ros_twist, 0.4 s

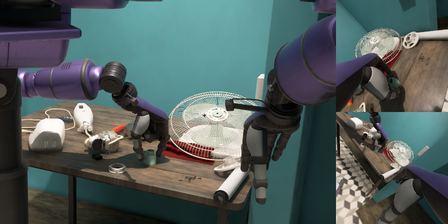R 656 -107 912, 0 0 -100, 42 91 0, 168, tips 26 -19 216, 37 182 218, 7 183 219, -22 184 213, -49 181 180. L 571 436 795, 0 0 -100, -97 -25 0, 31, tips 26 -43 218, 27 -125 220, 11 -76 129, -17 -70 115, -37 -68 104. Camera -41 -1032 1406, 40 87 -27, 91 -41 5

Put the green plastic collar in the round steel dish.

right_twist: {linear: {x: 0.000, y: 0.000, z: 0.000}, angular: {x: 0.00, y: 0.00, z: 0.00}}
right_gripper: {position: 0.168}
right_thumb: {thumb_x: 0.000, thumb_y: 0.000, thumb_z: 0.000}
right_index: {index_x: 0.000, index_y: 0.000, index_z: 0.000}
right_middle: {middle_x: 0.000, middle_y: 0.000, middle_z: 0.000}
right_ring: {ring_x: 0.000, ring_y: 0.000, ring_z: 0.000}
right_little: {little_x: 0.000, little_y: 0.000, little_z: 0.000}
left_twist: {linear: {x: 0.001, y: 0.000, z: 0.001}, angular: {x: 0.00, y: 0.00, z: 0.00}}
left_gripper: {position: 0.016}
left_thumb: {thumb_x: 0.002, thumb_y: -0.034, thumb_z: 0.000}
left_index: {index_x: 0.000, index_y: 0.028, index_z: 0.000}
left_middle: {middle_x: 0.000, middle_y: 0.000, middle_z: 0.000}
left_ring: {ring_x: 0.000, ring_y: 0.000, ring_z: 0.000}
left_little: {little_x: 0.000, little_y: 0.000, little_z: 0.000}
